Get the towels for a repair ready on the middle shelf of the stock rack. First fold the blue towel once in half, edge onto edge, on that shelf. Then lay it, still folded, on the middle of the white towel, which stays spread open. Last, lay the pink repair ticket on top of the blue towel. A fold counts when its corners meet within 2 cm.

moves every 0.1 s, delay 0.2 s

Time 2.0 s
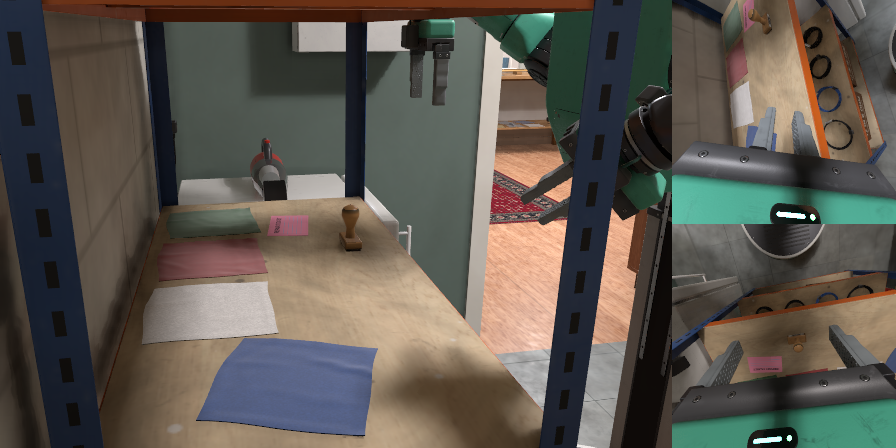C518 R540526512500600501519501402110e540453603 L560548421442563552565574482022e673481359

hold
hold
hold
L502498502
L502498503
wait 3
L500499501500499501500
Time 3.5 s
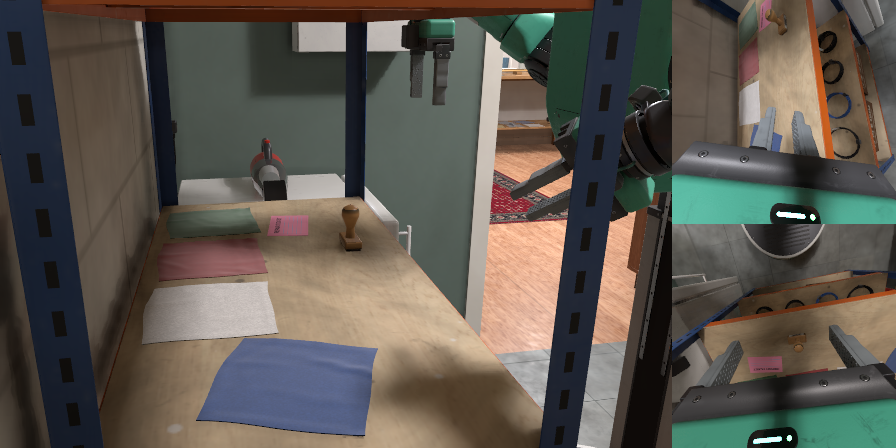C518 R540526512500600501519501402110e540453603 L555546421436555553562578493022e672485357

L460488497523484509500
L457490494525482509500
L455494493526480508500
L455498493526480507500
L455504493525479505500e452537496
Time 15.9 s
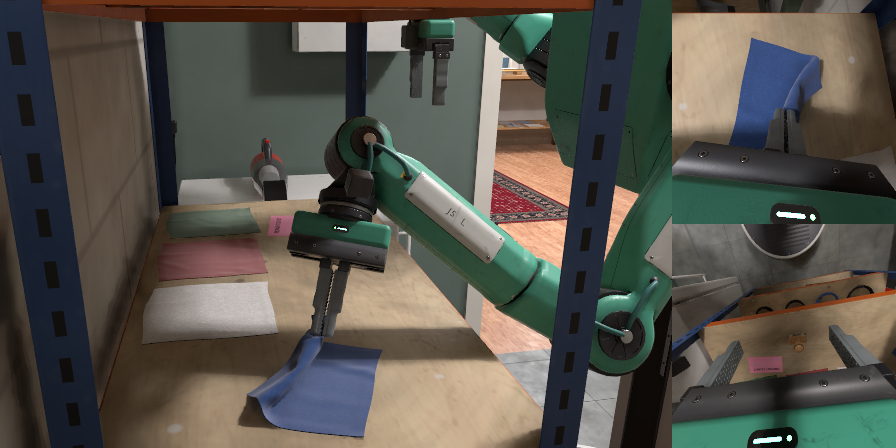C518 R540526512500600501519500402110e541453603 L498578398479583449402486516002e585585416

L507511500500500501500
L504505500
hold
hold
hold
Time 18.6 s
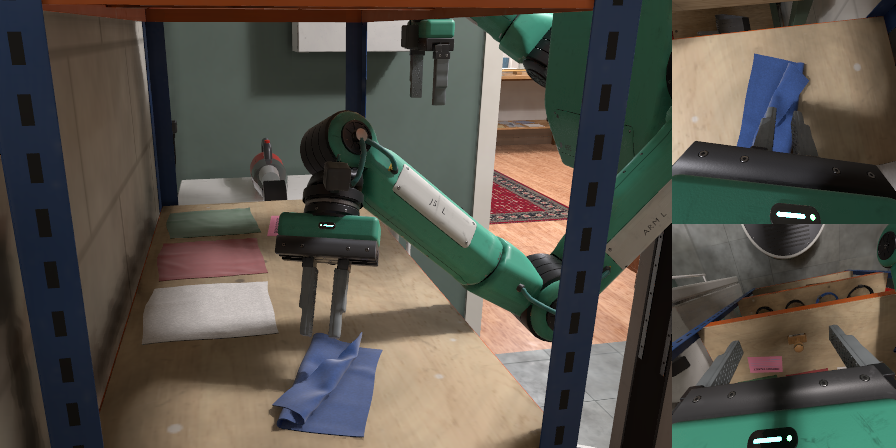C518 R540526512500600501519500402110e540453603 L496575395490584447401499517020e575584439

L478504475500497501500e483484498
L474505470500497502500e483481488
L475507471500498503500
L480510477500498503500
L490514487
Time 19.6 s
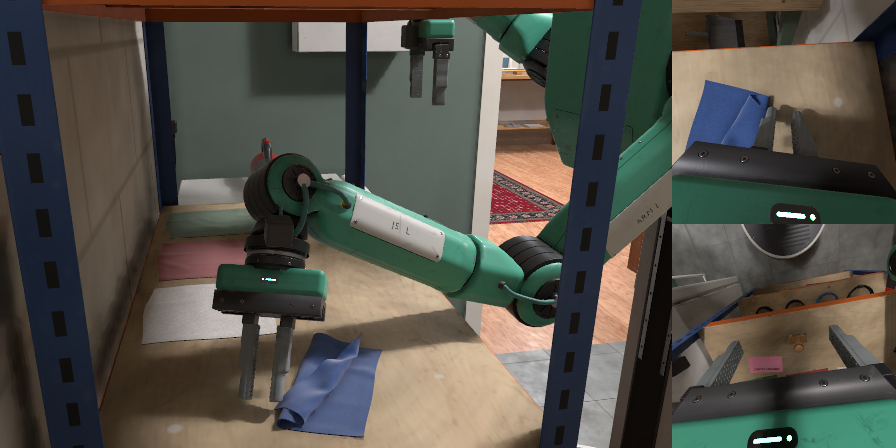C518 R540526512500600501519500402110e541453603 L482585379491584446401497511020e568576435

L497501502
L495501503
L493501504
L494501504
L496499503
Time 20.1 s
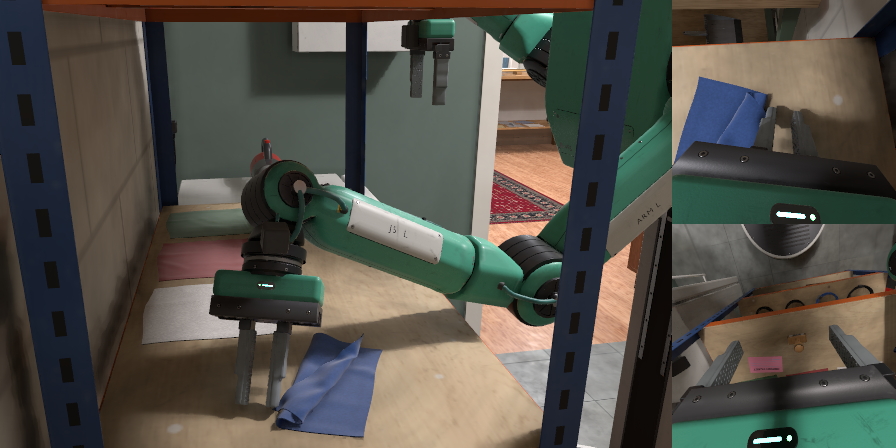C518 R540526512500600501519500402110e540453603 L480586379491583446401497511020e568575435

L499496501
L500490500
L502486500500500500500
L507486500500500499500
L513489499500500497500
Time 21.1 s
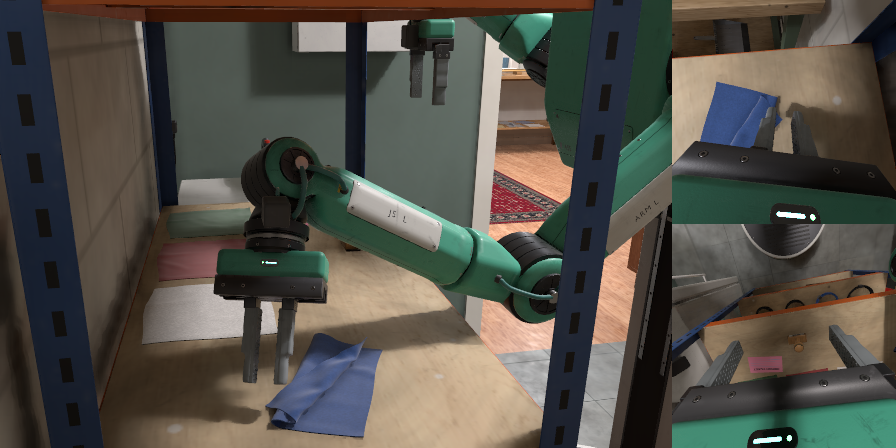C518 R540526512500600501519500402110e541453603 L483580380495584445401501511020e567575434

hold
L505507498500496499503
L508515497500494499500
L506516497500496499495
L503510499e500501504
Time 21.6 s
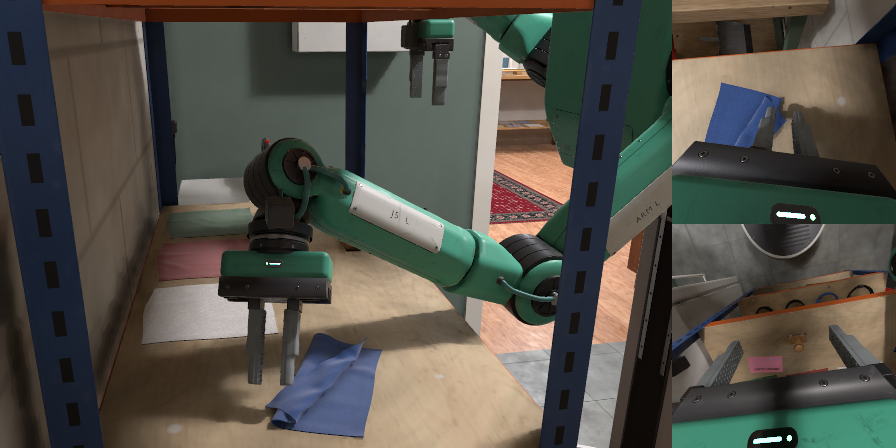C518 R540526512500600501519500402110e540453603 L485581379497584445400503509023e567575434

L501504500
hold
hold
hold
hold
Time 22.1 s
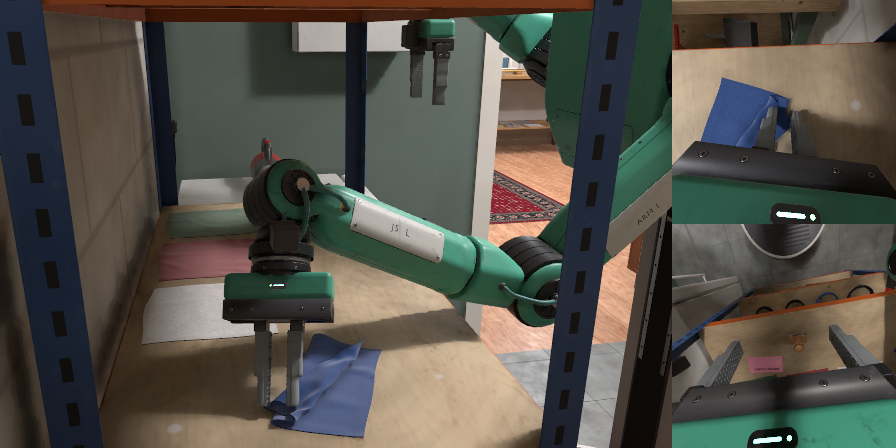C518 R540526512500600501519500402110e540453603 L486586379500583445400504506018e568576435

hold
L502501500501500500493
L503502500
L504502500500500500496
L504502500
L504502500501500500497
L505502500
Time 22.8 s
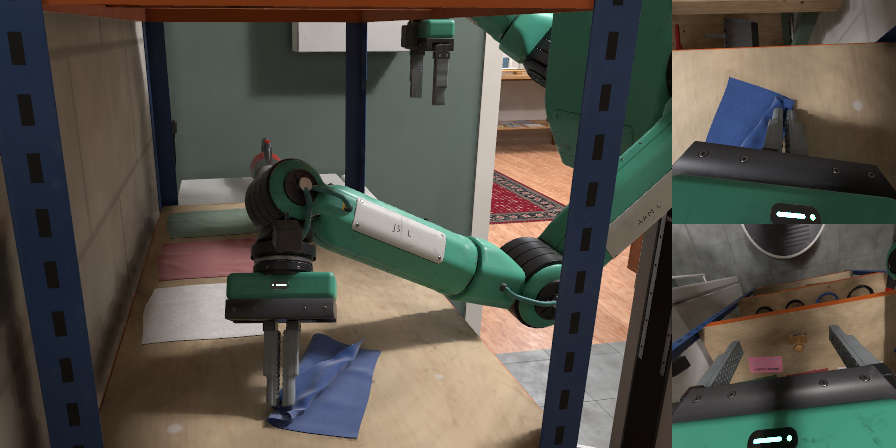C518 R540526513500600501519500402110e540453603 L487586379500583445400504506005e569576435

hold
L504502500500500500500
hold
L502503500500500500504
hold
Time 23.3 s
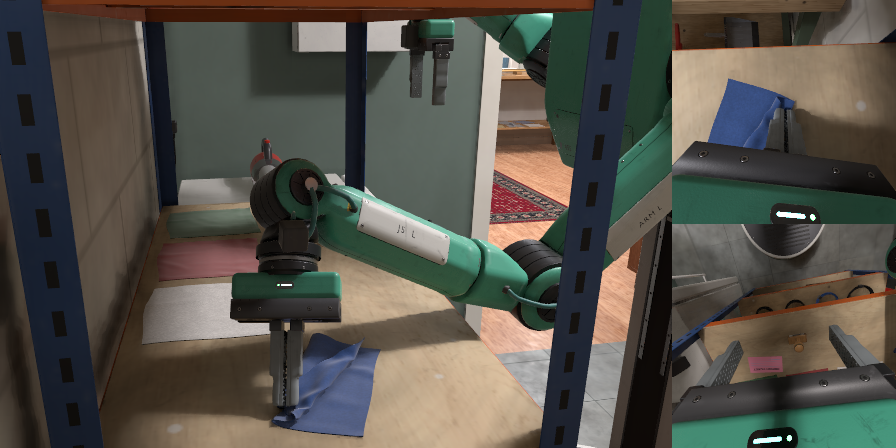C518 R540526512500600501519500402110e540453603 L488586379499584445400503506002e569577435

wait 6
L504495499501500501500
L507487498502501503500
L511478496501501506500
L515474495501500509500
L521477493501500511500
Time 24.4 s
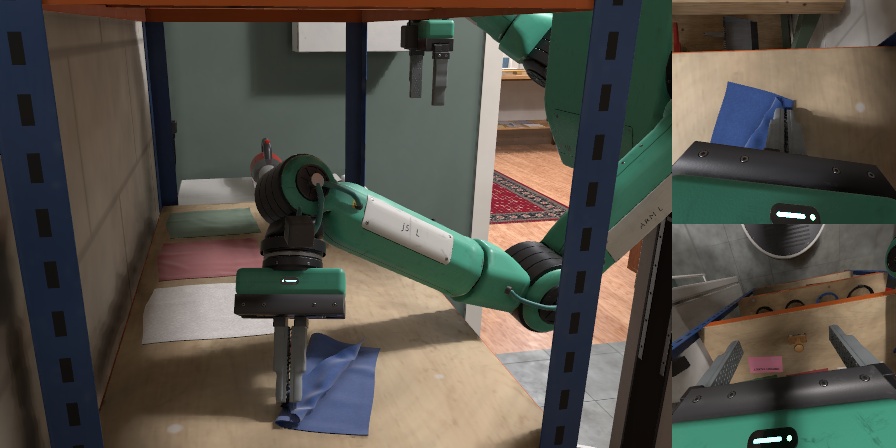C518 R539526512501600501519500402110e540453603 L489584378498584446400501506002e570578435

L525485491500500512500
L527498490500499512500
R501500500 L525509491500499512500
L520515493500500509500
L515516495500500506500e519514508
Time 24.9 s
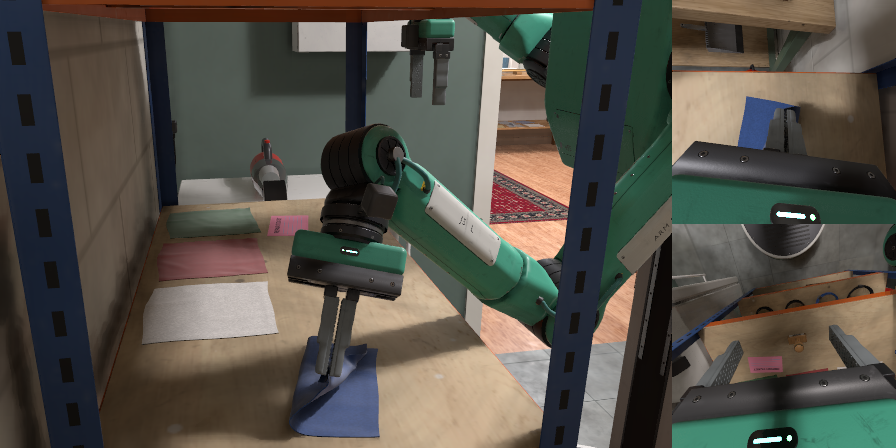C518 R540526512500600501519500402110e541453603 L500575374481583447402481506002e578585435

L510514497500500504500
L506511499500500503500
L503506500
hold
hold
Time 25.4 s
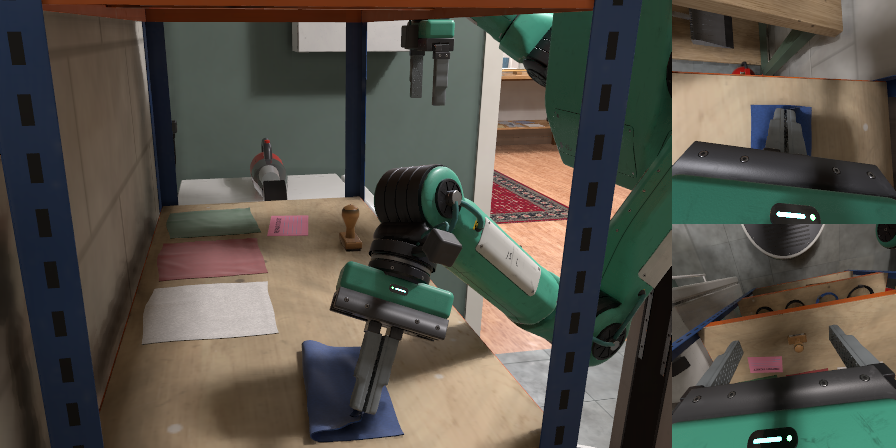C518 R540526512500600501519500402110e540453603 L507583372471580448405470506002e588593438

L503499499500498500500
L506500498500496499500
L509500498500494497500
L510499498500493495500
L508499498500495496500
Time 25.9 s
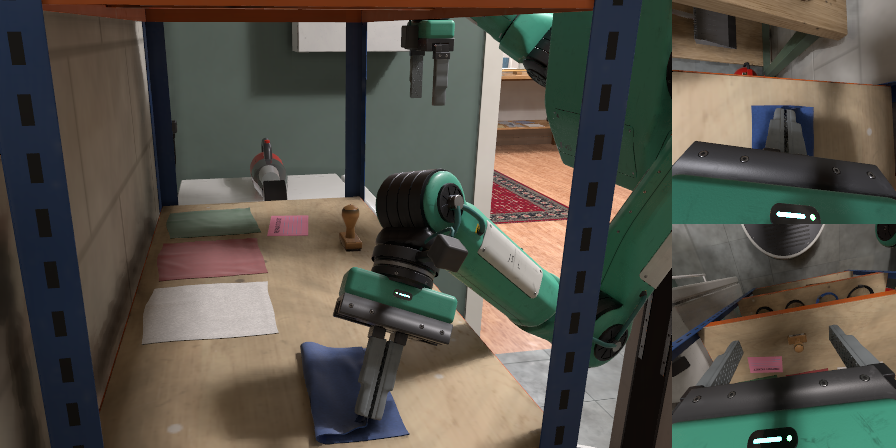C518 R540526512500600501519500402110e540453603 L508584371474580446404471502002e589593439

L506499498500497497500
hold
L502499500500499500500
hold
L501499501
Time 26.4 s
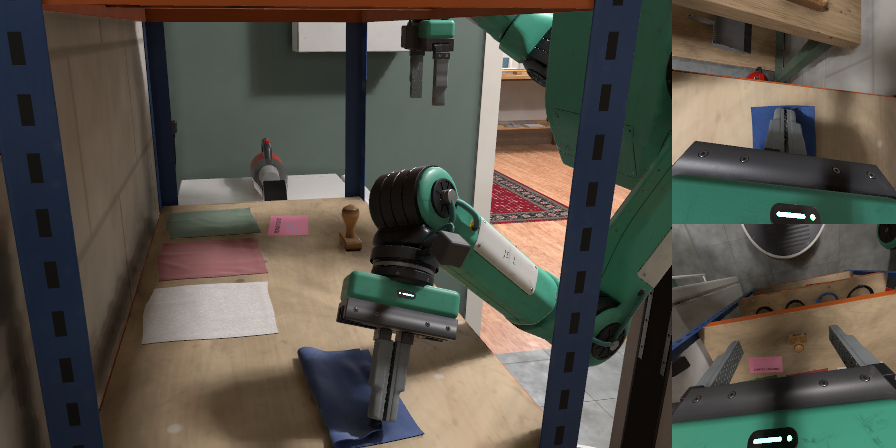C518 R540526512500600501519500402110e540453603 L511584370482582445403476496002e588592438

L501499501500500500520
hold
L501499500
L501499498499499495500
L502498496498498491500
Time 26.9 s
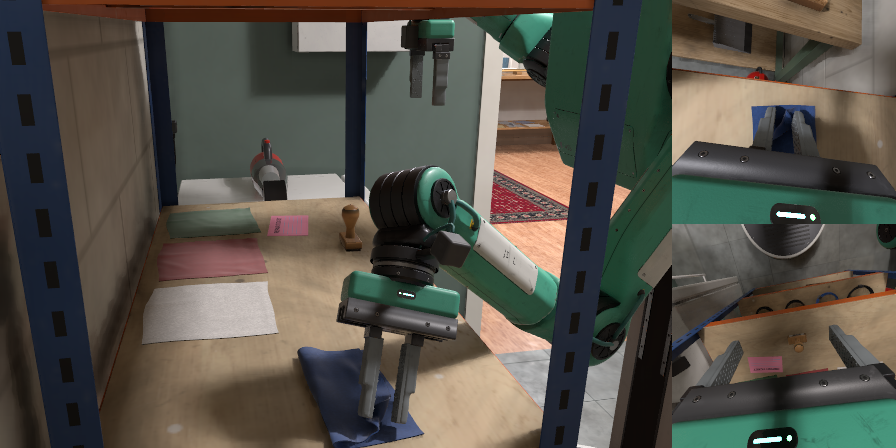C518 R540526512500600501519500402110e540453603 L511584370483582445403476495022e588592438

L506499496497497489500
L512501497497497488500e496497495
L516500500497498489500e497499504
L518498502496498491500e498501512
L520499504496497494500e500503519
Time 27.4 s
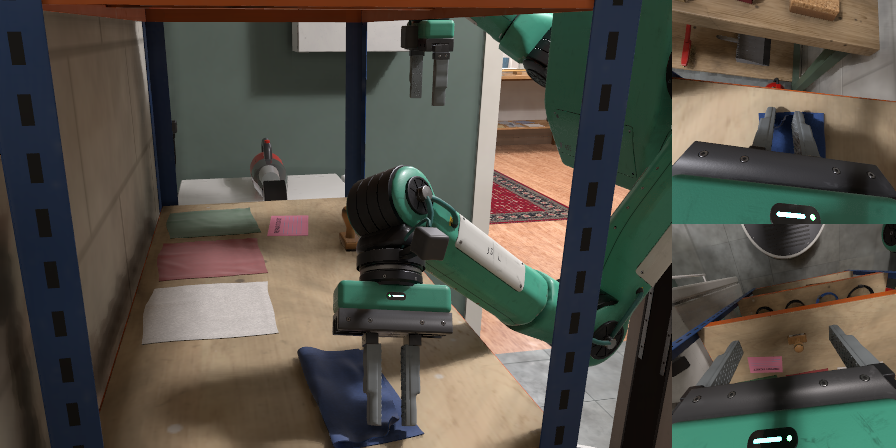C518 R540527512500600501519501402110e540453603 L514585368499581441401493492022e585591435

L518498505497497497500e500502522
L512492506499497499500e494497522
L504485507e486491520
L494481509501498500500e480487513
L484480512502497500500
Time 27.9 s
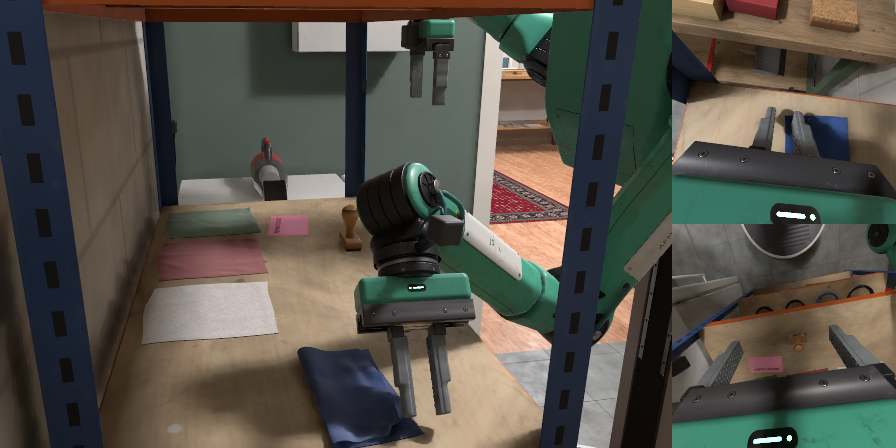C518 R540526512500600501519500402110e540453603 L522582371508578438401500488022e585591444

L477485514502497500500
L474490515503497501500
L478496513503497501500
L485498510
L493499505
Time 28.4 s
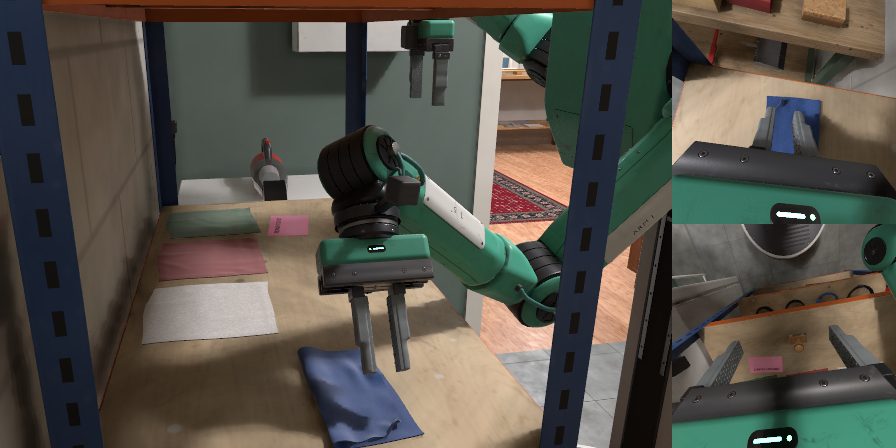C518 R540526512500600501519500402110e540453603 L511575378510580441402500483022e574583449

hold
hold
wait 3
L501500499
hold
hold
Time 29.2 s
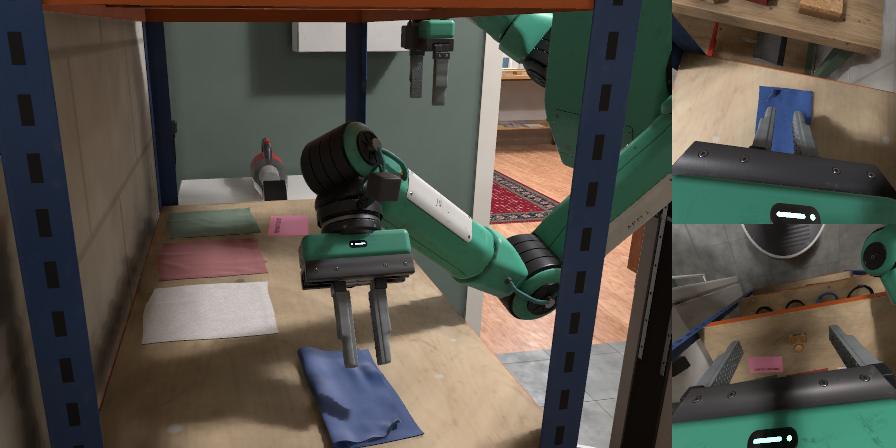C518 R540526512500600501519500402110e540453603 L508575379511581442402500482022e571581450

hold
L506502493501499501493
L510505485502498501500
L515509476502497502495
L517512473502497503500
L514514480
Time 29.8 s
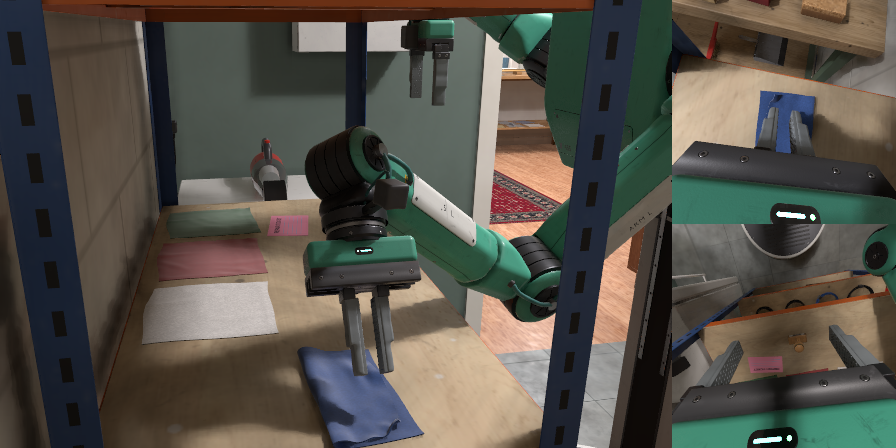C518 R540526513500600500519500402110e540453603 L510576376511581443402499480015e572581448

L509513491
L507511500
L508508502
L508505502
L508503501
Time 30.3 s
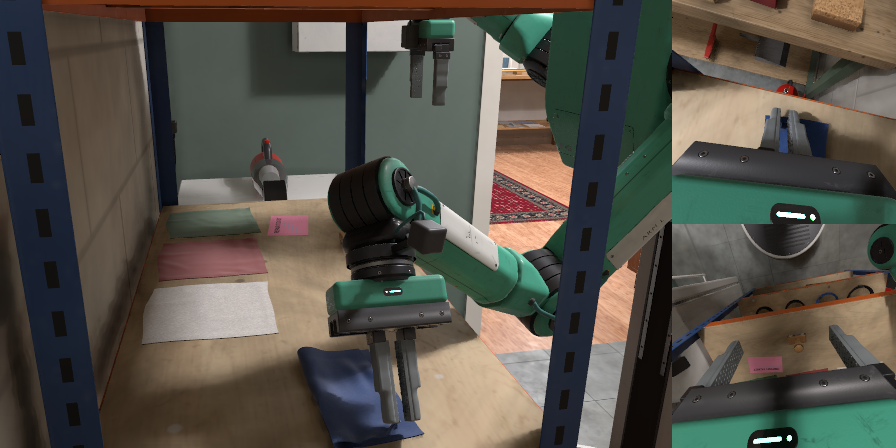C518 R540526512500600501519500402110e540453603 L516583368510583445403497478010e576585445

L507503501501500500500
L504503501
L502502501
L501502501
hold
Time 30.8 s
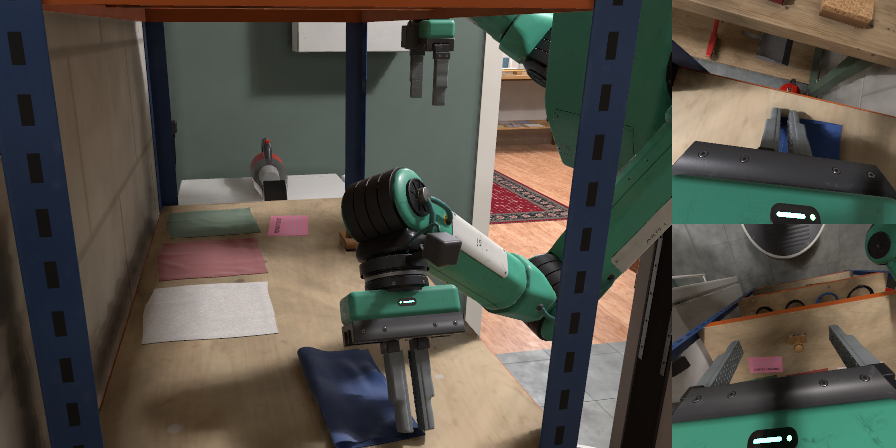C518 R540526512500600501519500402110e540453603 L519586368510583446403498478010e579587446

hold
L501502500500500500500
L501502500499500502500
L502502500499500503500
hold
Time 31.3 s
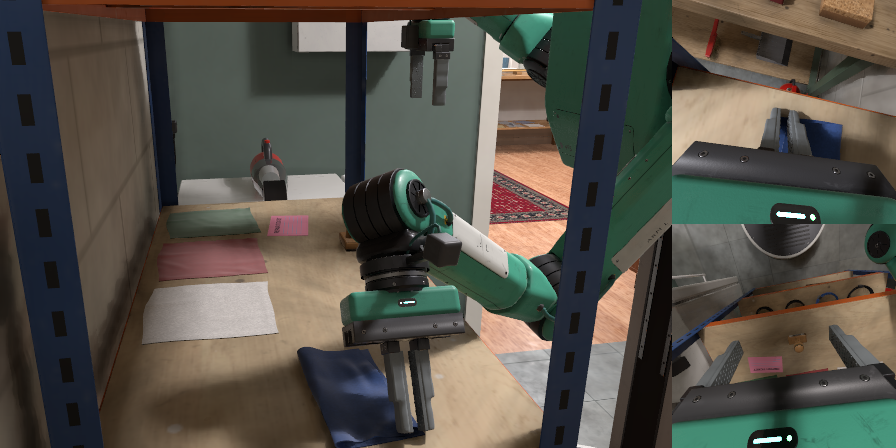C518 R540526512500600501519500402110e540453603 L519586369510583445403497478010e579587446

hold
L501502500
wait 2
L502502500500500500497
L503502500
L503502500501500500497
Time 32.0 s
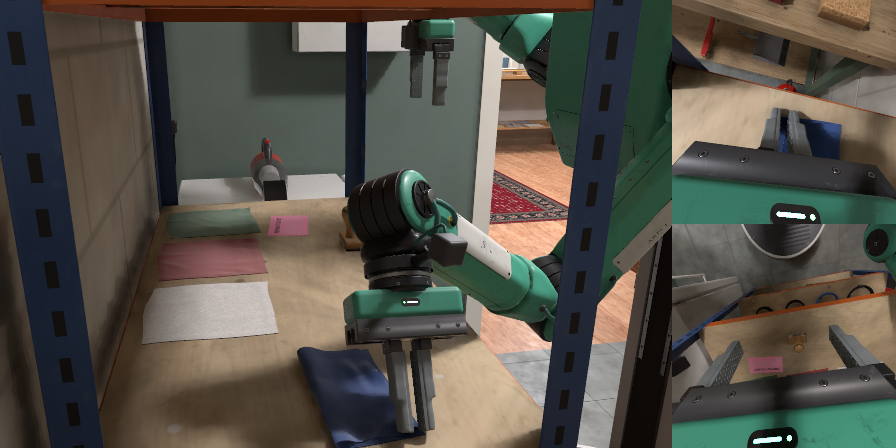C518 R540526513500600501519500402110e540453603 L519586369508583444403494478010e580588447

L503502500
L503502500500500500506
hold
hold
hold
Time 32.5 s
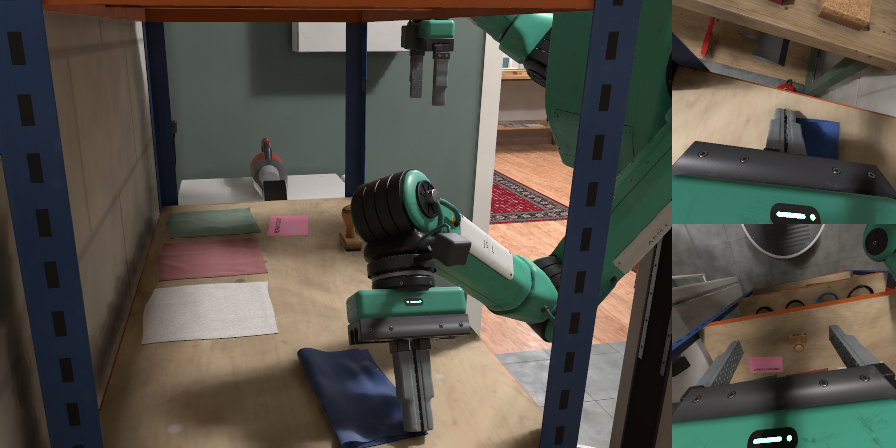C518 R540526513500600501519500402110e540453603 L520586369507582444403494478002e580588447

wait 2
L502498500501500500500
L501493501
L496487503500501499500
L490483507499502498500
L486484511498502497500
L484487513498503496500
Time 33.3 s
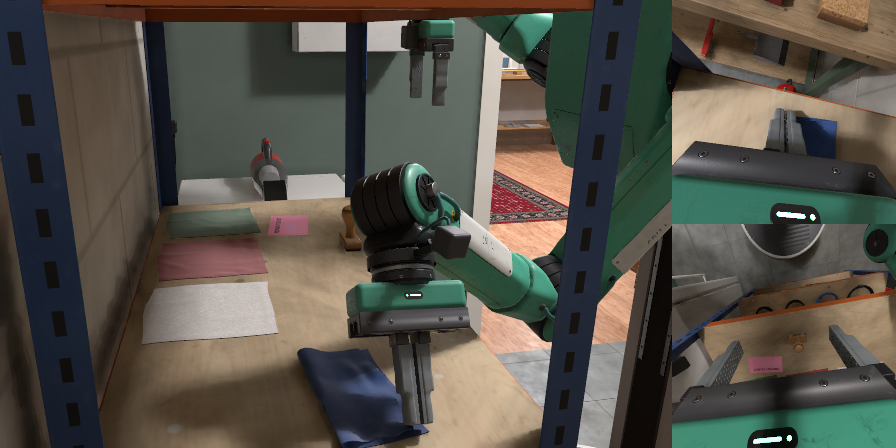C518 R540526512500600501519501402110e540453603 L519584369507583444402494479002e579587447

L485491512498503496500
L487492510498502498500
L490494508498502499500
L494495506499502499500
L497497503
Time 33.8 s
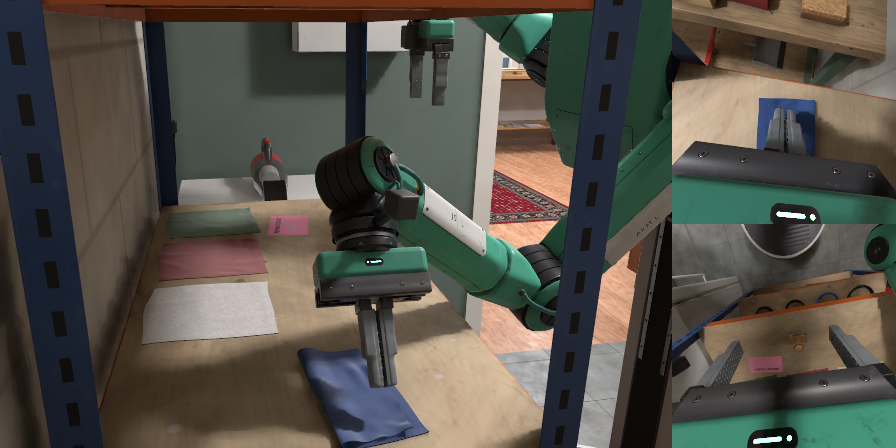C518 R540526512500600501519500402110e540453603 L511578375510580441401499483002e574583447

L499498501500500500500
L501499500
hold
L502499499500499500537
L502501496499496500500
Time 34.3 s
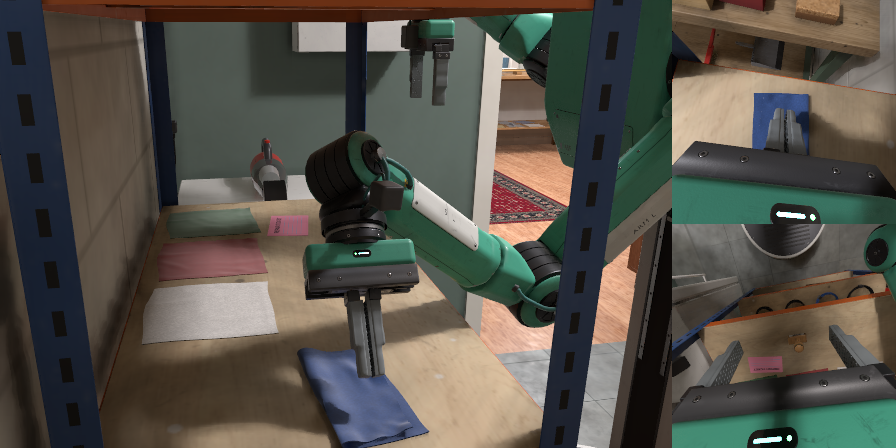C518 R540526512500600501519500402110e540453603 L509576377510579440401500485002e573582447

L502503493497493500500
L502509490497490500500
L502514488498489500500
L502516492499493500500
L502514497
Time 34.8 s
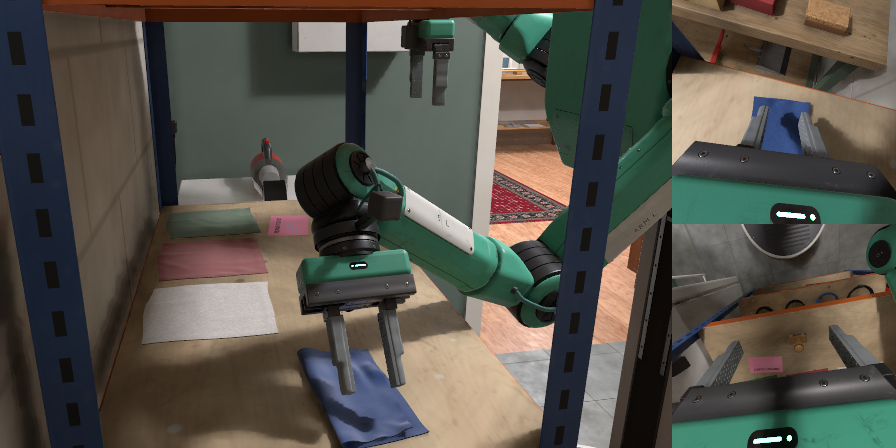C518 R540526512500600501519500402110e540453603 L509579373517577439404500473039e573582446

L502512501
L502510501500500500500
hold
hold
L500502500500500500500
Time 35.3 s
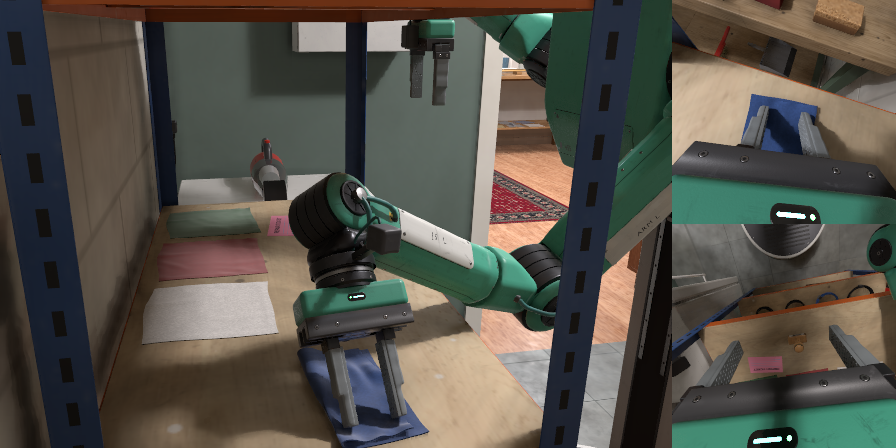C518 R540526513500600500519500402110e540453603 L510586372520577439405500469039e574583445

hold
L501502500500500500493
hold
L501503500
L501503500501500500493
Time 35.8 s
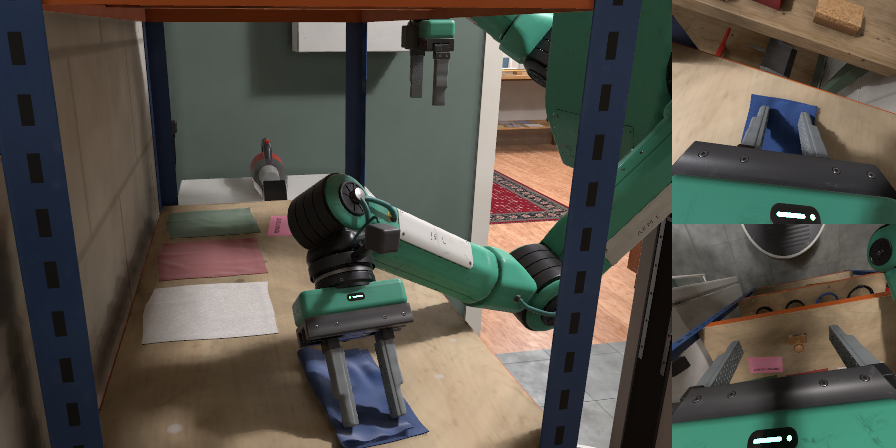C518 R540526513500600501519500402110e540453603 L510586372520576438405500469032e574583445

hold
L500503499501500500493
hold
L501503500500501501493
hold
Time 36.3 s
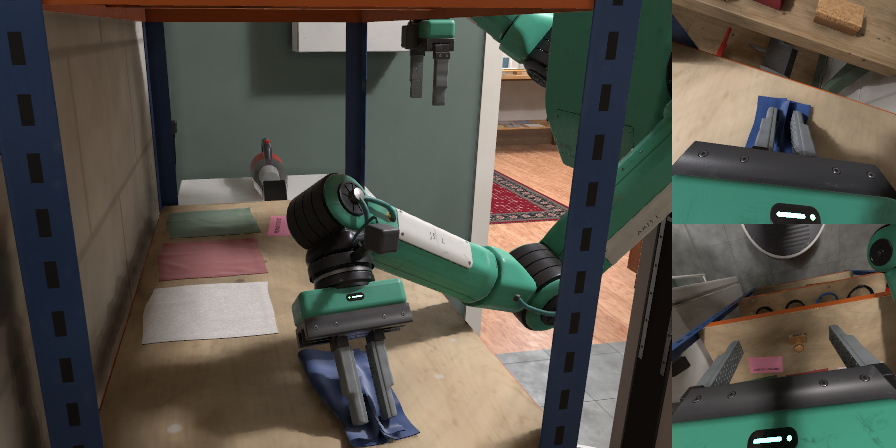C518 R540526513500600500519500402110e540453603 L510586372520576439405500469019e574583445

L501503500501500500496
hold
L500503499501500500497
hold
hold
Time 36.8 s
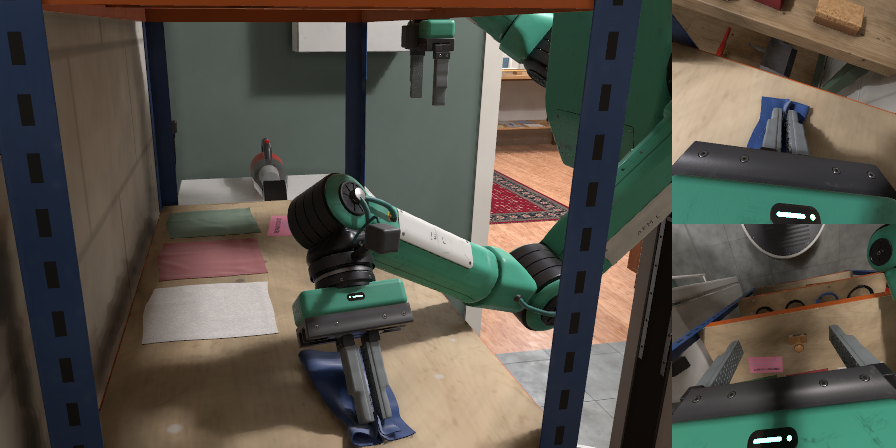C518 R540526513500600500519500402110e540453603 L510586372520576439405500469003e574583445

hold
L501503499500501500497
hold
L501503500501500500500
L501503499501500500504
hold
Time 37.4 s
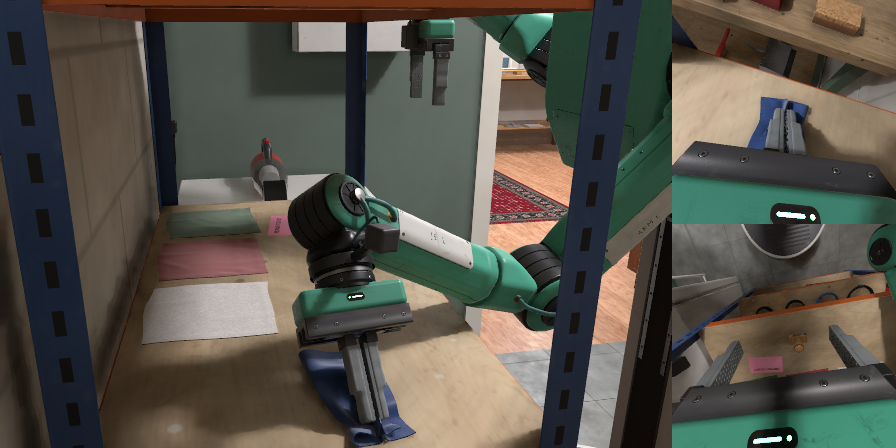C518 R540526513500600500519500402110e540453603 L510586372520576438405500469003e574583445

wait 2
L500494502499500500500
L499483505497500499500e493494508
L498469509494500498500e488489515
L498460513492500497500e488488512
L497458516490500496500
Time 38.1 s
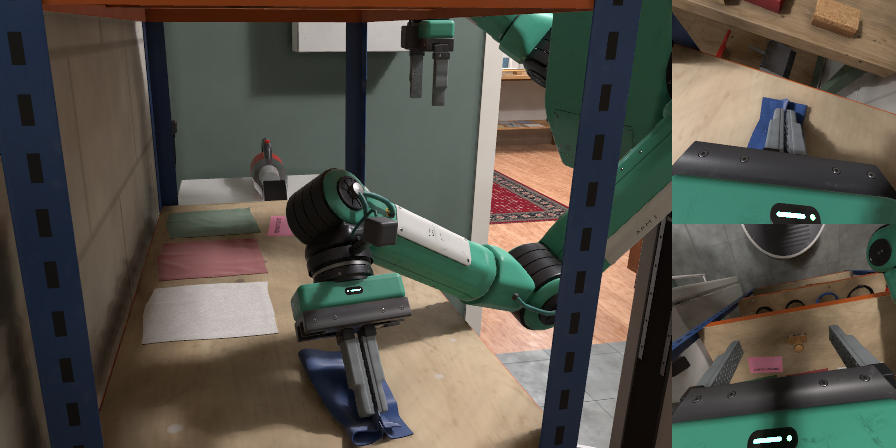C518 R539527512500600501519501402110e540453603 L509583373520575437405500469003e573582447

L497459516489500496500
L495461518488500496500
L495461520488501496500
L494464523489505497500
L492469526490510498500
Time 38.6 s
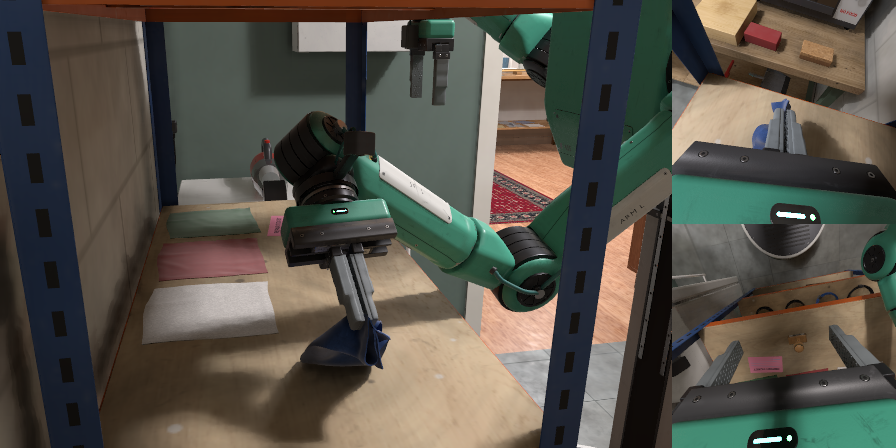C518 R540526512500600501519500402110e540453603 L507562381524561424405500469003e568577450

L490478530493518499500
L489488533496525499500
L489494534498529500500e521519512
L489498533499530500500e522519507
L488499532500531500500
